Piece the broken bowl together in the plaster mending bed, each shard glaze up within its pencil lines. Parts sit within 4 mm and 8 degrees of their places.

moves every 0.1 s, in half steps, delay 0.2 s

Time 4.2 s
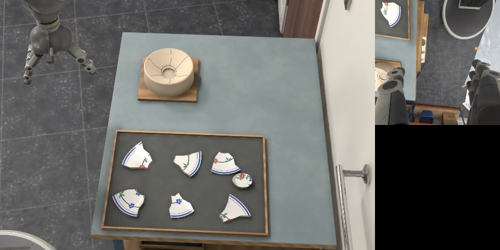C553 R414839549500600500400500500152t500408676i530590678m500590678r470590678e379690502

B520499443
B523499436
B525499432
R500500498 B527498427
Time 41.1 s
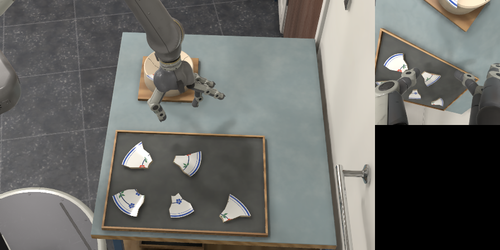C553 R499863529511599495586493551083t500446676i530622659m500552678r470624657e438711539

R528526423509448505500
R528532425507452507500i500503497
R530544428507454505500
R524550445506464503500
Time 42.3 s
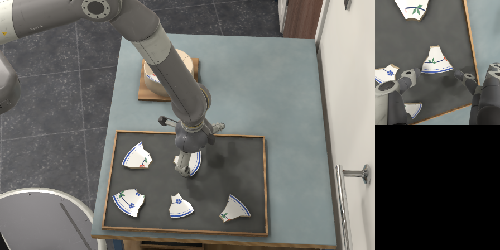C553 R508881504503600507545492589083t500446676i530620661m500552678r470624657e455727504

R500502500
R500504500i500503497
R500506500i500503497
R500508500i500503497
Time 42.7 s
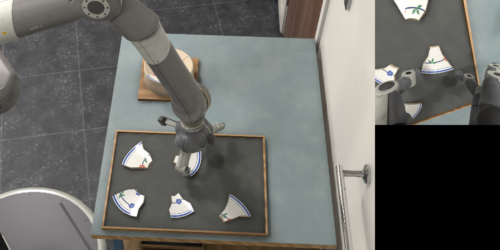C553 R508882504504600507545492589083t500446676i530618663m500552678r470624657e456727504

R498510500i500503497
R498512500
R498512500i500505496
R500510500i500506495
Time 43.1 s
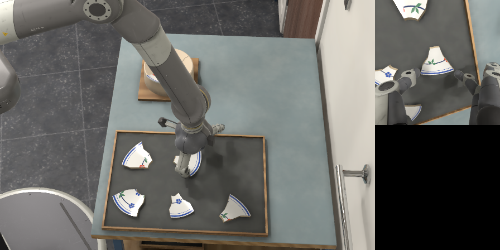C553 R508884504504600507545492589083t500446676i530616665m500552678r470624657e456729503

R500508500500500498500
R500506500i500505496
R500506498i500505496
R502506498i500505496
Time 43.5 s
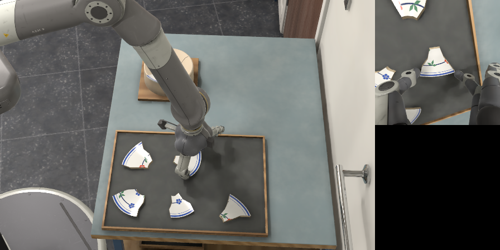C553 R508886504504600507545492589083t500446676i530619662m500552678r470624657e457730503

R500506498i500503497
R500500500
hold
hold
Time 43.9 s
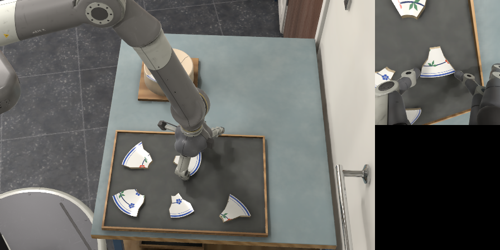C553 R508886504504600507545492589083t500446676i530624658m500552678r470624657e457731503

hold
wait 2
Rt500505500m500495500
hold
Rm500495500
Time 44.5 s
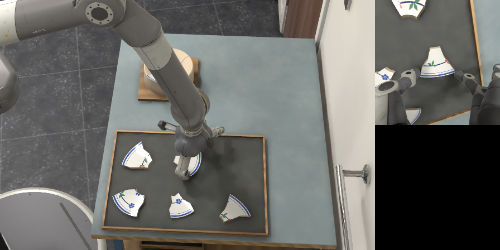C553 R508886504504600507545492589080t500447676i530624657m500550678r470624657e457731503

Rt500505500m500495500
Rt500502500m500497500
Rt500505499i500496503m500491499r500496503
Rt500509499i500493506m500485498r500493506
Rt500510499i500492506m500484498r500492506
Rt500510499i500492506m500483498r500492506
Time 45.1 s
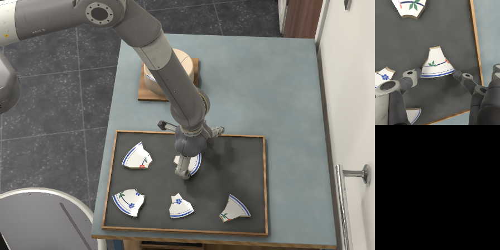C553 R508886504504600507545492589075t500450676i530622659m500548678r470622659e457731503

Ri500492506r500492506
Ri500492505r500492505
Rt500510499i500492505r500492505
Ri500492505r500492505
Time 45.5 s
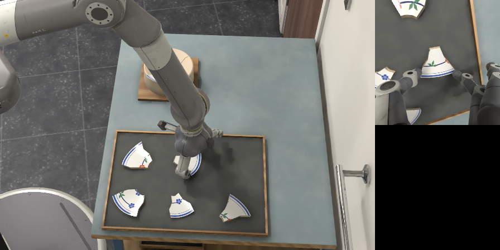C553 R508886504504600507545492589074t500450676i530613666m500548678r470613666e457731503

Ri500492505r500492505
Ri500492505r500492505
R500496500i500491504r500491504
R500492500
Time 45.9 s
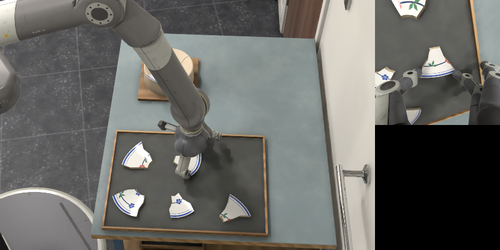C553 R508886504504600507545492589074t500450676i530603672m500548678r470603672e457731503

R500488500
R500484498
R498482498
R498482500
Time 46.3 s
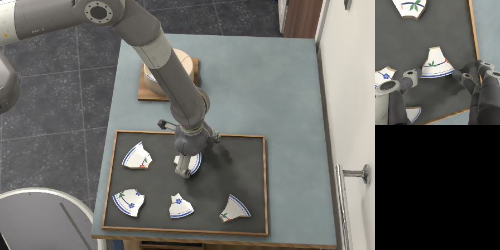C553 R508884504504600507545492589074t500450676i530595676m500548678r470595675e456729503

R500486500
R502492500
hold
hold
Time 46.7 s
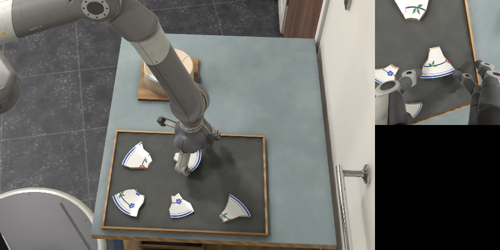C553 R508881504504600507545492589074t500451676i530595676m500548678r470595675e455726503

R498498502
R497490508498502500500
R492482517498508500500
R482472536498524498500
